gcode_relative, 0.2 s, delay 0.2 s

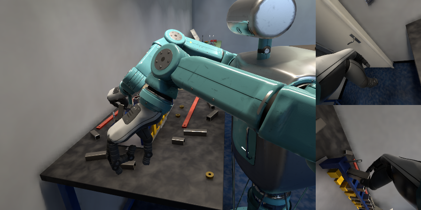R 612 -173 162, -8 -59 -80, 93 -32 15, 9, tips 18 30 124, 17 64 125, 6 45 63. L 519 299 222, 0 0 -100, -94 -34 0, 28, tips 15 -17 125, 15 -76 126, 6 -44 74. Base. Camera 452 647 502, 0 -92 -39, -100 3 -8

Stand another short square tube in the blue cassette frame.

T1 G91 G1 X4.0 Y2.0 Z-2.2 A-0.7 B2.4 C-0.2 S0.0
